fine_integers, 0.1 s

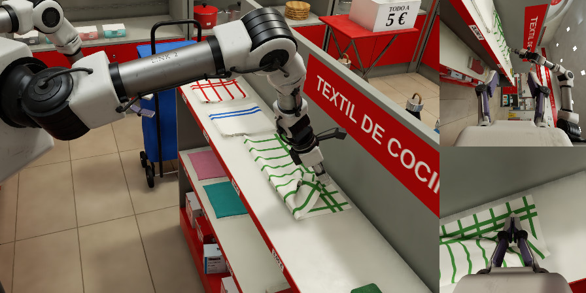R 538 -669 971, 26 -45 -85, -87 -48 -1, 1. L 584 -75 1010, 9 -99 -5, -13 -6 99, 60. Camera -372 -755 1686, 74 33 -59, 43 -90 3
53775,-66910,97089,24014,-14182,6831,119,58422,-7457,100972,16247,-403,1713,6001

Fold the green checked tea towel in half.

51839,-68010,99934,22165,-15679,6892,0,58389,-7464,100991,16254,-403,1719,6001
